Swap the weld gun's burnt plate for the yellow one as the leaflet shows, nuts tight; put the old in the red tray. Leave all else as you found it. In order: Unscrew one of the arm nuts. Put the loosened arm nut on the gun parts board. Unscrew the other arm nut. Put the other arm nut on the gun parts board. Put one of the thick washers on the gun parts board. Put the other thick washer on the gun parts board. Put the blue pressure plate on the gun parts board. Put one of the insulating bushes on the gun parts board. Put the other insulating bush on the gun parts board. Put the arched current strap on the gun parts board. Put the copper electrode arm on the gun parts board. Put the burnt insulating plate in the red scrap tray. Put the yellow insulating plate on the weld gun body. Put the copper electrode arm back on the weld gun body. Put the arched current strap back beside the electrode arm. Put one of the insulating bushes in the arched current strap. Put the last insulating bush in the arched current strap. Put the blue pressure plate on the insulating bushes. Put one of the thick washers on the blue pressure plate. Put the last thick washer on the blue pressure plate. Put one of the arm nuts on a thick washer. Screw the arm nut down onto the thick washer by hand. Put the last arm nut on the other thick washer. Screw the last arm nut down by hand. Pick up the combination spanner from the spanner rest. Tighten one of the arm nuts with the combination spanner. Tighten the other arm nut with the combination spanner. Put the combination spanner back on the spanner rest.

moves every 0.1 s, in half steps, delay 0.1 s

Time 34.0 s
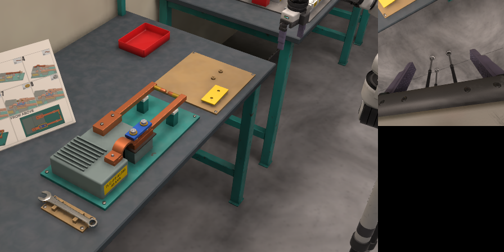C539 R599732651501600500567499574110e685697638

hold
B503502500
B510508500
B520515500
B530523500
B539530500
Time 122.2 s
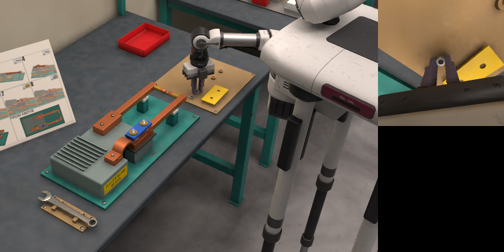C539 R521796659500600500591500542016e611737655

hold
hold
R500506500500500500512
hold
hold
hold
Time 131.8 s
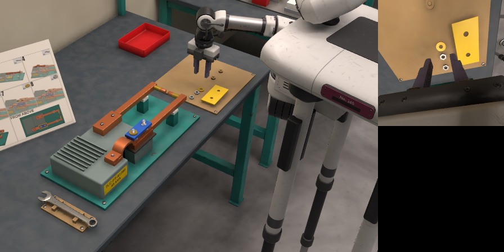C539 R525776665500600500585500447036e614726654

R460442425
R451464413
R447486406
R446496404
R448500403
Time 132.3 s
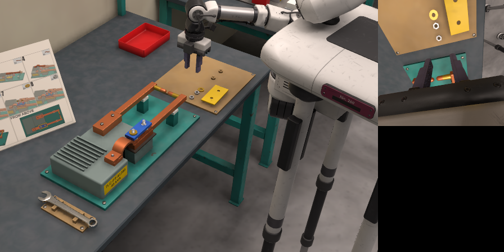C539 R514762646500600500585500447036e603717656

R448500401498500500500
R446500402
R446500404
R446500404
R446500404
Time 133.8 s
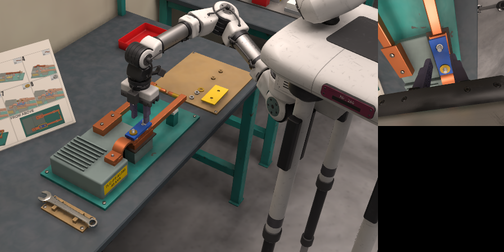C539 R473762572501600500585499447036e535704638

R486498477
hold
hold
hold
hold
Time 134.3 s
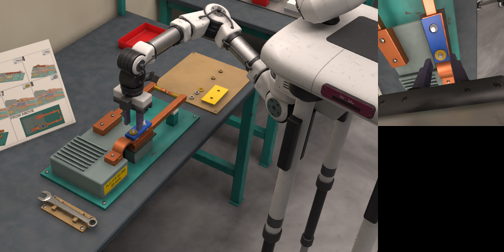C539 R470762566500600500585500447036e529704633

R500516500
R498530500
R498534500
R500528500
R502518500
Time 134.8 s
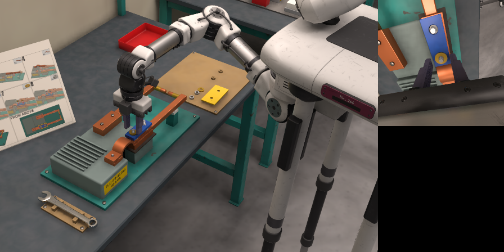C539 R469767566500600500585500447036e529706634

hold
hold
R500500500500500500464
hold
hold
hold
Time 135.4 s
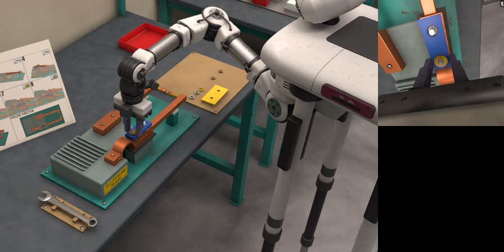C539 R470769566500600500585500447027e529707634

hold
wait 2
R500492500
R500484500
R500476500
R501472504
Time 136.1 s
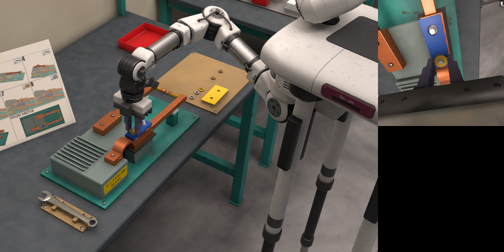C539 R470767566500600500585500447025e529707634

R511470522
R525470543
R539484571
R548496589
R554506598
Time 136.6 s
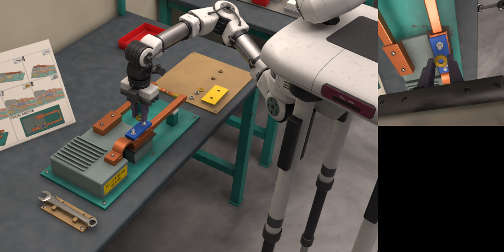C539 R475761576500600500585500447025e537704639

R557506600
R557506600
R555504600
R555506600
R555506600
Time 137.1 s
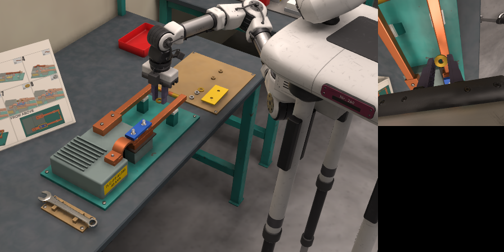C539 R490762602500600500585500447025e562707652

R557506600
R555504600
R555504600
R555504600
R557504600
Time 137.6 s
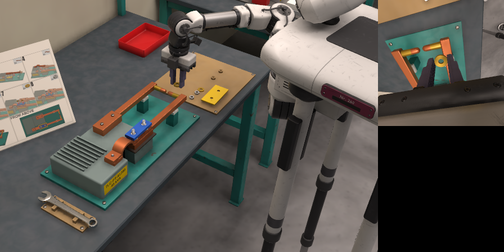C539 R504763627500600499585500447025e587713656

R555506600
R555506600
R555506600
R556510598
R554518596
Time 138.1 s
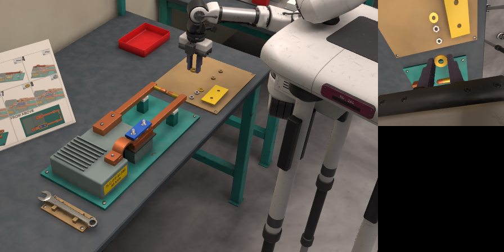C539 R518765653500600499585500447025e606718655

R550538589
R543562576
R531586554e524556498
R518600533e515560501
R508598515
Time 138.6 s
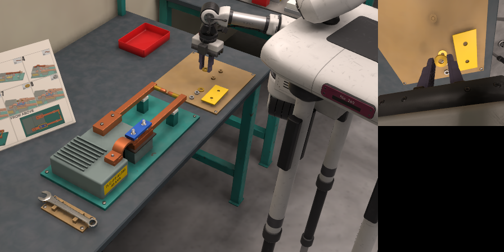C539 R529780672500600499585499447025e617727653

R501584504
R500560500
R500536500
R500520500
R500514500
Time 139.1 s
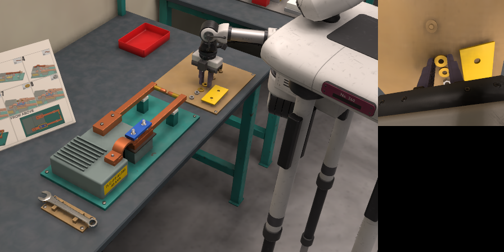C539 R529796673500600499585500447025e618736653

R500508500
R500506500
hold
hold
R500506500500500500511
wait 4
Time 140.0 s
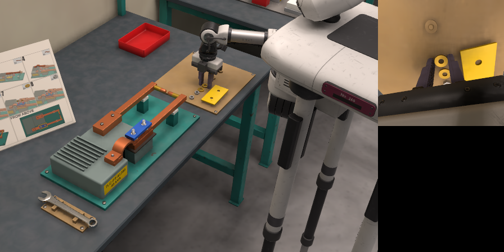C539 R529797673500600500585500447034e618737653

hold
R503500497
R503490497
R501464498500500500514
R498428499
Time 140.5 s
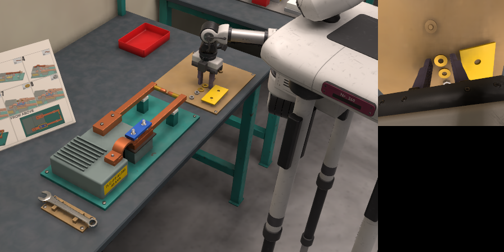C539 R530796673500600500585500447036e618736653

R497404497
R494392493
R487396478
R475408457
R464430435
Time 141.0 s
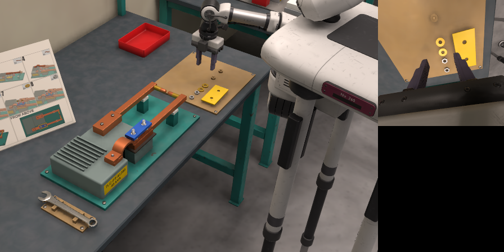C539 R528771670500600500585500447050e616724653

R453454416
R449478407
R446492404498500500500
R446500402
R446500402
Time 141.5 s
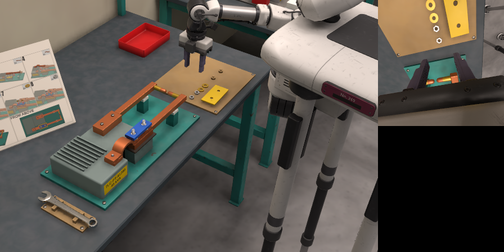C539 R516763648500600500585500447050e606716655

R446500402e428492509
R446500402
R446500402
R446500404
R446500404
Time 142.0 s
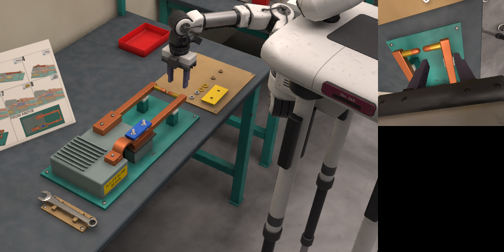C539 R502763623500600500585500447050e587713657

R446500402
R448500401
R446500402
R446500404
R446498404
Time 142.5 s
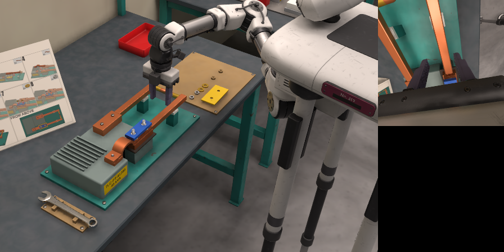C539 R488763598500600500585500447050e562708653

R446498404
R448500403
R455500416
R467498438
R479500464
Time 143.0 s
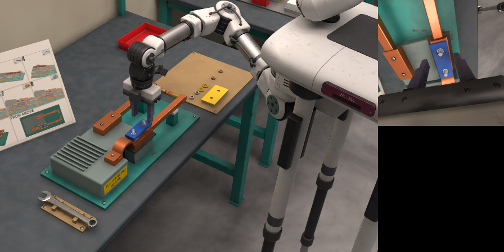C539 R475762574500600500585500447050e538705641

hold
R498500499
hold
hold
R500506500
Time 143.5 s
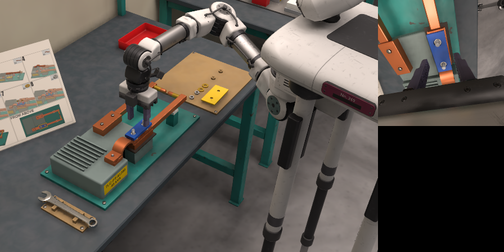C539 R473762571500600500585500447050e534705638

R500514500
R500526500
R500534500
R500536500
R500530500
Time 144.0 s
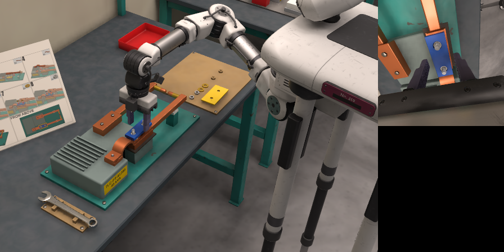C539 R473768571500600500585500447050e534707638

R500518500
hold
hold
R500498500500498500460
R500498500500498500460
R500500500500500500460
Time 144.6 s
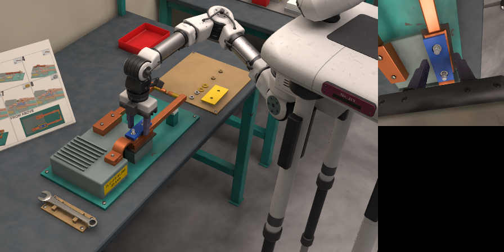C539 R473771571500600500585500447050e533709639

hold
hold
R500500500500500500463
hold
R500494500e501506498
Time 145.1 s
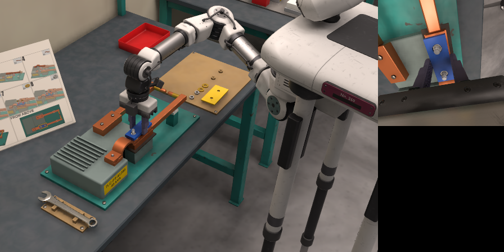C539 R473771571500600500585500447036e533709639

R500488500
R500478500
R500468500
R500466500
R503468503
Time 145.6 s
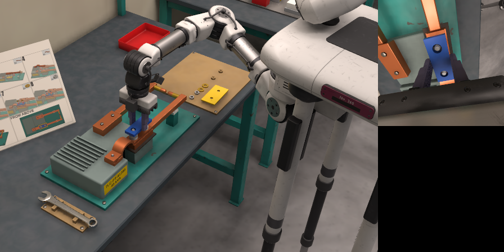C539 R473767571500600500585500447036e534708638

R515468519
R530470540
R550482564
R563496582
R569504591
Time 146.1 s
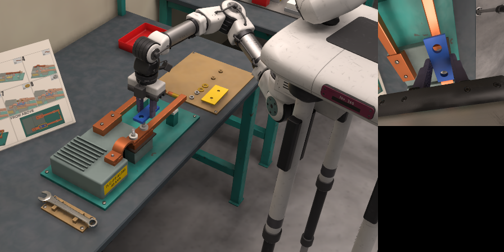C539 R481760581500600500585500447036e543705643

R569504593
R569504593
R569504593
R569504593
R569504591
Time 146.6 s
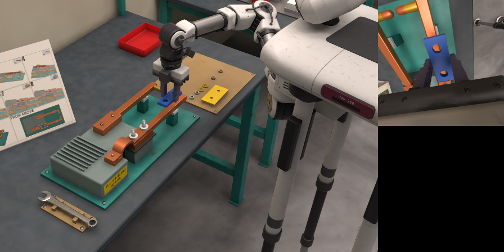C539 R499762605499600500585500447036e571710654

R571504590
R571502590
R569502593
R569502593
R569504593
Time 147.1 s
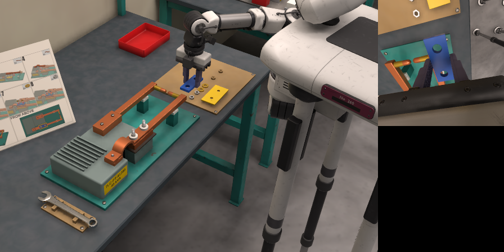C539 R517763628500600499585500447036e599716656

R569504591e591506476
R569502591e585484468
R569502593e577490467
R571502590
R569504591
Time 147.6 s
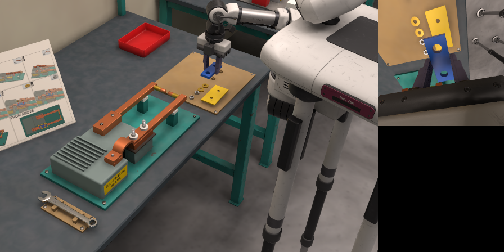C539 R535764651500600499585500447036e622718649

R569508591
R568516589
R563536582
R554560571502502500500
R539584550
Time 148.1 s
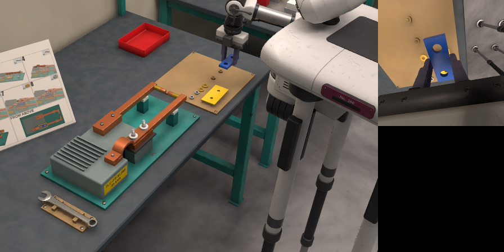C539 R552770674500600499585500447036e635724644

R523600529
R509598512
R503584503
R500556500
R500534498
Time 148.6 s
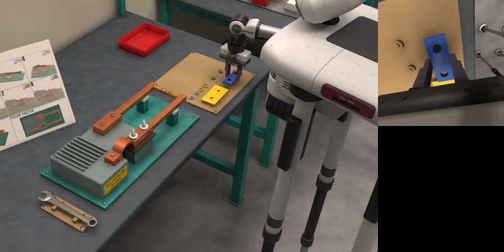C539 R556793679500600500585500447036e638736642

R500520498
R500514500
R500508500
hold
hold
R500506500500500500514
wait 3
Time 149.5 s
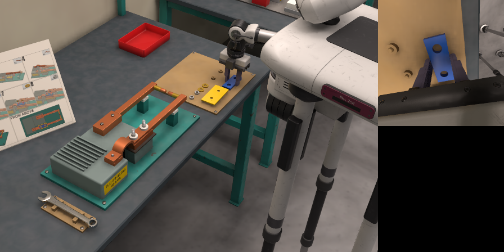C539 R556797679500600500585500447036e638738642

hold
hold
R500494498
R498480499
R498450500500500500490
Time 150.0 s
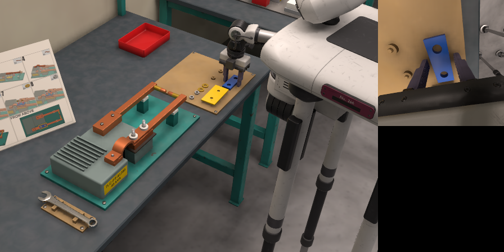C539 R556797679500600500585500447050e638738642

R498420500
R497400497
R491394488
R479400472
R464414453
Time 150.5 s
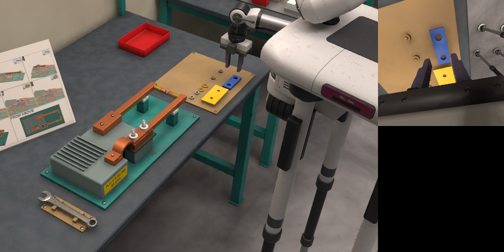C539 R555777678500600500585500447040e637728642

R450436436e475440506
R439462424e469440507
R433484415e462458513
R432496413
R432498413
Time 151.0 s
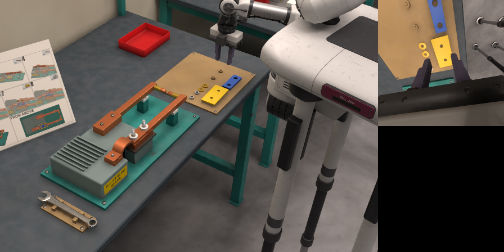C539 R542762662501600500585500447040e630714644

R432500411
R432500411
R434500411e428496527
R434500411e420496525
R432502411e415492522
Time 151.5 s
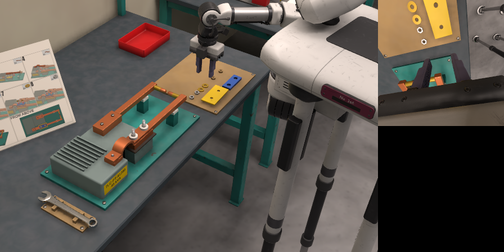C539 R525762639501600500585500447040e614710651

R432500413e409480513
R432500411
R434500411
R432500411
R432498413e392496495
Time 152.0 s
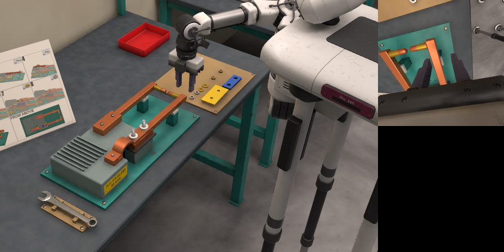C539 R508762617501600500585500447040e589705654

R432498413e391502489
R434500411e391502483
R434500411e388518479
R434500411e389522473
R435500415
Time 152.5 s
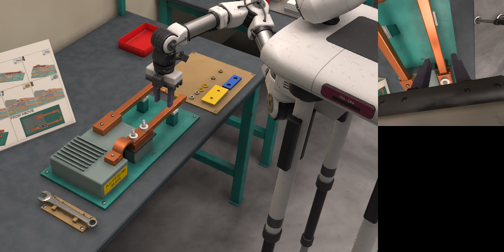C539 R490762594500600500585500447040e560705650

R441500426
R458498444
R476500469
R489500488
hold
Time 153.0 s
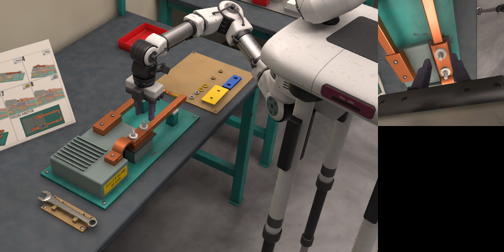C539 R477762578501600500585500447040e541705642

hold
hold
R500510500
R500522500
R500536502
R500544502
